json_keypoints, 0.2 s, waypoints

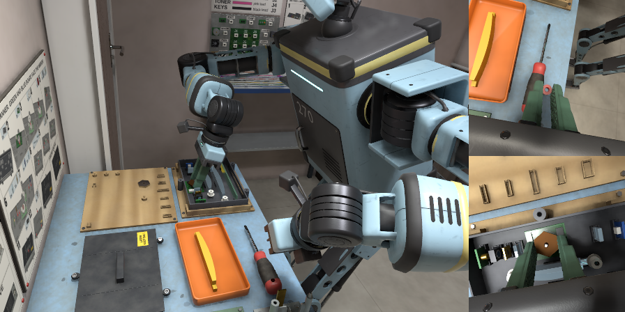R 425 -11 882, 31 0 -95, -2 -100 0, 29. L 333 329 949, -2 -59 -81, -100 2 1, 12. Base. Camera 599 758 1399, -30 -82 -48, -95 29 9
{"right": {"points": [387.2, -10.9, 996.3, 425.1, 13.1, 882.4, 424.3, -35.4, 882.2]}, "left": {"points": [335.1, 400.4, 1045.9, 316.7, 329.9, 949.2, 348.6, 329.1, 949.0]}, "base": [0.0, 0.0, 0.000]}

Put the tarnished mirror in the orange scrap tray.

{"right": {"points": [387.1, -11.0, 996.2, 424.9, -1.0, 882.3, 424.5, -21.0, 882.2]}, "left": {"points": [335.1, 400.4, 1046.0, 322.8, 329.8, 949.3, 342.8, 329.3, 949.1]}}
